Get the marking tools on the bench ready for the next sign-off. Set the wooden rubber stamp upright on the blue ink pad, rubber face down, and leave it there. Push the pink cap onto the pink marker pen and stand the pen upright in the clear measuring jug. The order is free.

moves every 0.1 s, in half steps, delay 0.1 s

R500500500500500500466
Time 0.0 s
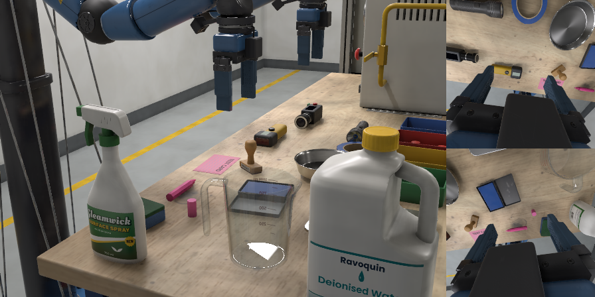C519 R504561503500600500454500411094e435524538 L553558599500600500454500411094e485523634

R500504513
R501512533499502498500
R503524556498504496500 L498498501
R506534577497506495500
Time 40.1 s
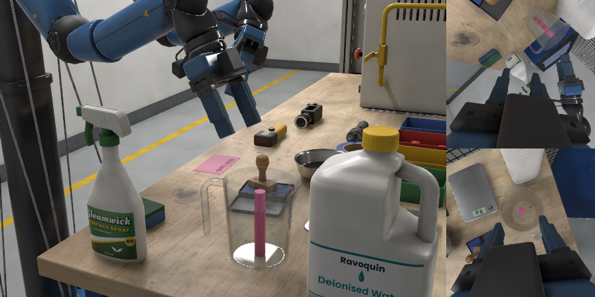C519 R505563466538588472440500420066e422532531 L503559528476565427535436432039e462539625

hold
hold
hold
hold
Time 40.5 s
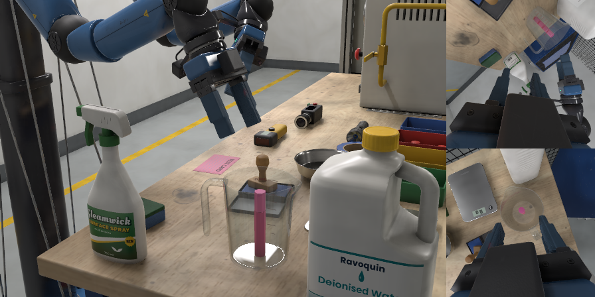C519 R505562466538588472440500420066e422532530 L503559528476565427535436432039e462539625

hold
hold
hold
hold
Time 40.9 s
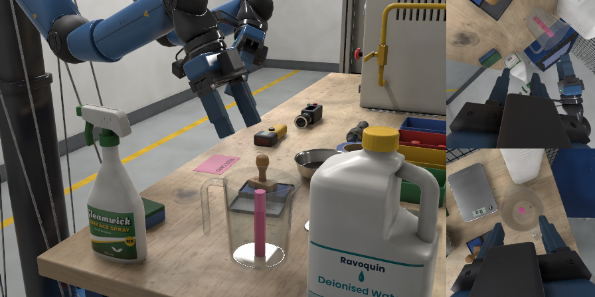C519 R505563466538588472440500420066e422532530 L503559528476565427535436432039e462539625

done
